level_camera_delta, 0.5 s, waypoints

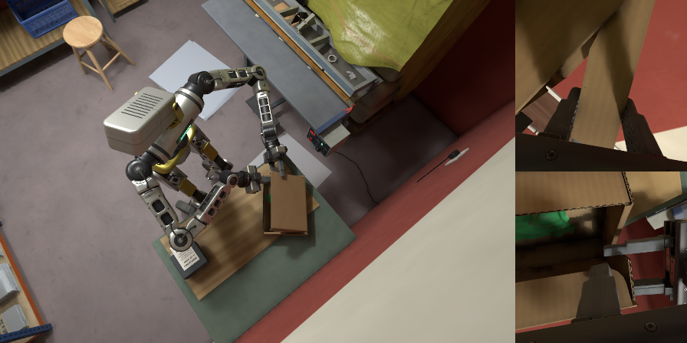R 46 1260 393, 77 62 16, -20 -1 98, 0. L 91 1273 417, 17 11 -98, 54 -84 0, 44. Base. Camera 2233, 0 95 33, 100 0 0

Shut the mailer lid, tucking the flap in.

R501498498500501500504 L496501500500501499495 B500500500
